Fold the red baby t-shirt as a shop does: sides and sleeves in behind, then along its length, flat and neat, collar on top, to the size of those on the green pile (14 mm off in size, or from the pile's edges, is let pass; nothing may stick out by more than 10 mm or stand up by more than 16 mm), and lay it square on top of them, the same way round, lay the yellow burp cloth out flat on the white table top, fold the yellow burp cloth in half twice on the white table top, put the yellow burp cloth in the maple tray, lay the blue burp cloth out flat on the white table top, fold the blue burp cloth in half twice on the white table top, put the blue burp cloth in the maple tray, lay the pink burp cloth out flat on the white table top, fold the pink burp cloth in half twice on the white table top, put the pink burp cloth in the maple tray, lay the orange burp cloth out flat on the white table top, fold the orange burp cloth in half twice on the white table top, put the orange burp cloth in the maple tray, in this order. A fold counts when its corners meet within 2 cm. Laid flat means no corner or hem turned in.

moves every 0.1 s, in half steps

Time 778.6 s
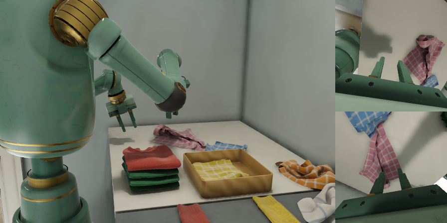C513 R505573540506599509441511420036e502539466 L462589547529594517593468520036e383564559

hold
R500500500
R498500499
R496500502500506500500
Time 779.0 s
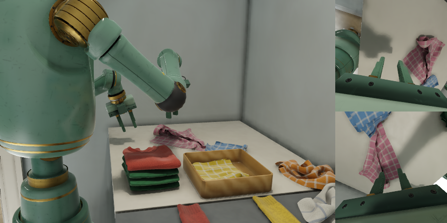C513 R505574540506599508441510420036e502539466 L462589547529594517593468520036e383564559

R492498506499514502500
R489500509499518502500
R488502508502520501500
R488502508502522501500
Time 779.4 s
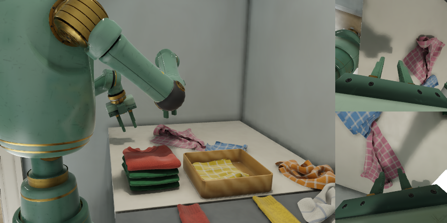C513 R503574542506600508430509430036e501539468 L462589547529594517593468520036e383564559

R487504510500524503500e490504512
R485504511500526503500e487506512
R485506511500528503500
R484508510500530503500
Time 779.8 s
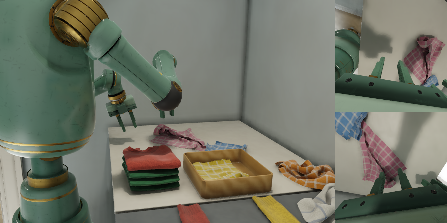C513 R500575545505600506416508446036e499539471 L462589547529594517593468520036e383564559

R483510511500530503500
R481514510500530503500
R481516510500532503500
R482516509500532503500
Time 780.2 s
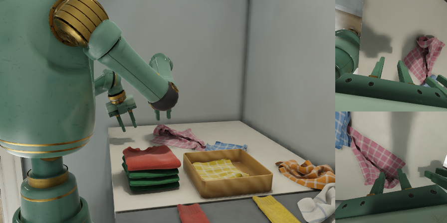C513 R496579547504600505406506468036e497540474 L462589547529594517593468520036e383564559

R481516507500532503500
R479518509502532501500
R481518510502530501500
R482518509500530503500
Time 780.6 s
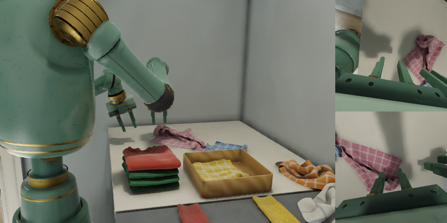C513 R492582549504600505401505489036e493542476 L462589547529594517593468520036e383564559

R482518506500530503500
R483518504500530503500e479514503
R483520504500528503500
R485522506502526501500
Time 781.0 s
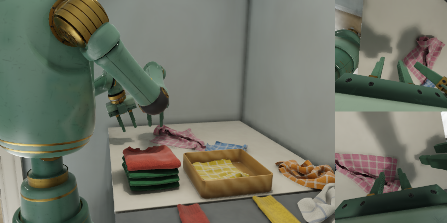C513 R488587550503600504401502514036e489544477 L462589547529594517593468520036e383564559

R485526506502524501500
R485526503500522503500
R486526501500522503500
R489524501502520501500
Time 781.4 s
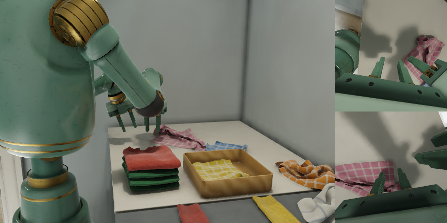C513 R485593551502600504405500531036e486546477 L462589547529594517593468520036e383564559

R490520502502514501500
R494512500502508501500
hold
R498498499
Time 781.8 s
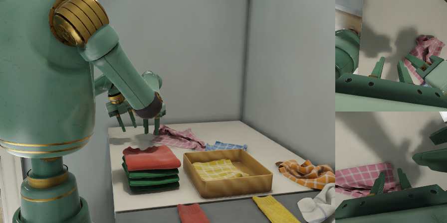C513 R484595551501600504407500536036e485547477 L462589547529594517593468520036e383564559

hold
R500500500
R501508498
R503516500
R504522498498500499500
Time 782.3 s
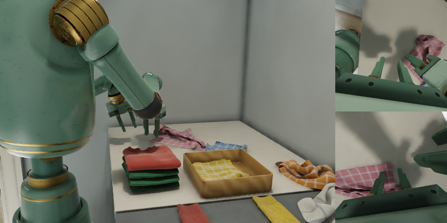C513 R484597551501600504407500536036e484548477 L462589547529594517593468520036e383564559

R504524498
R504524498
R503520500
R500512500
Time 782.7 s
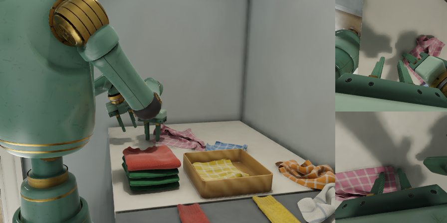C513 R485602551502600503407500536036e484548477 L462589547529594517593468520036e383564559

R500506500
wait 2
R500504500
hold
R501502498
R501502498502500501496
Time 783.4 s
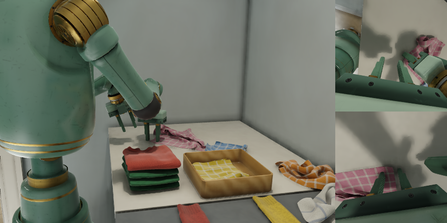C513 R485603551502600503407501536035e484548477 L462589547529594517593468520036e383564559

hold
R503502497500500500494
R505504497
R505502497500500500495
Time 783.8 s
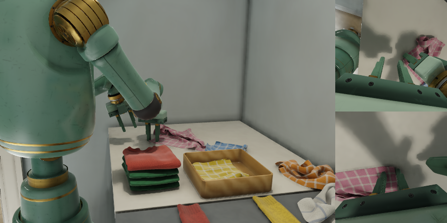C513 R486603551502600504407501536027e484548477 L462589547529594517593468520036e383564559

R507502495
R505504497500500500496
R505504497
R505504497500500500495
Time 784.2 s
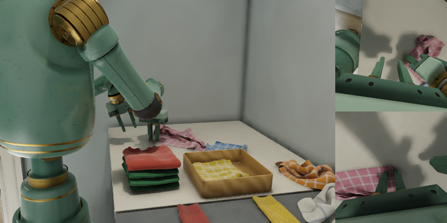C513 R487603551502600504407501536018e484548476 L462589547529594517593468520036e383564559

R508502496
R508504496500500500497
R507504495
R507504495500502500497
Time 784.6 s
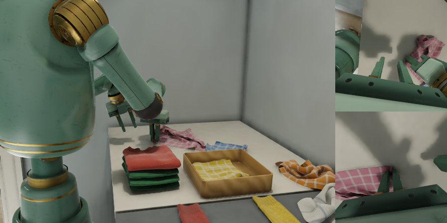C513 R488603550502600504407501536010e485548476 L462589547529594517593468520036e383564559

R505502497
R505504497
R504504498500500500495
hold
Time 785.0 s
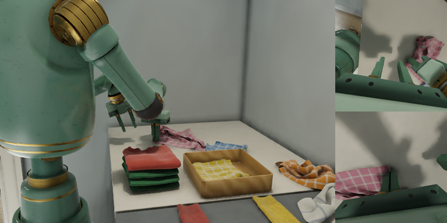C513 R489603550502600504407500536002e485548476 L462589547529594517593468520036e383564559

hold
R501502498
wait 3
R501484493500496500500
R500464487500494500500
